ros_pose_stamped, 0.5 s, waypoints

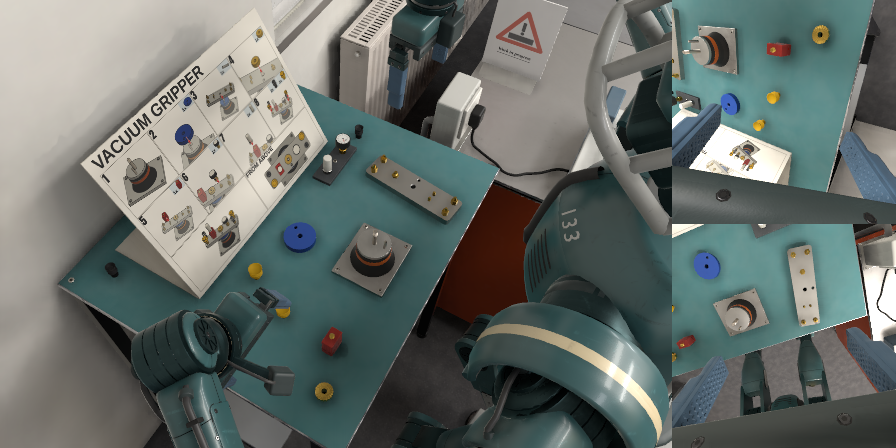R 405 -97 326, 0 0 -100, 0 -100 0, 110. L 372 320 205, 8 -47 -88, 7 88 -47, 110. Base. Camera 121 498 892, 33 -46 -82, -81 -59 1
right_pose: {position: {x: 0.4047, y: -0.0973, z: 0.3258}, orientation: {x: 1.000, y: 0.000, z: 0.000, w: 0.000}}
right_gripper: {position: 0.1100}
left_pose: {position: {x: 0.3722, y: 0.3204, z: 0.2048}, orientation: {x: 0.022, y: 0.968, z: -0.244, w: 0.047}}
left_gripper: {position: 0.1100}
base: {forward: 0.0000, left: 0.0000, turn_left: 0.000}

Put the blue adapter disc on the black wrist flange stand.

right_pose: {position: {x: 0.4049, y: -0.0977, z: 0.3255}, orientation: {x: 1.000, y: 0.000, z: 0.000, w: 0.000}}
left_pose: {position: {x: 0.4119, y: 0.1910, z: 0.1782}, orientation: {x: 0.319, y: 0.928, z: -0.190, w: 0.021}}
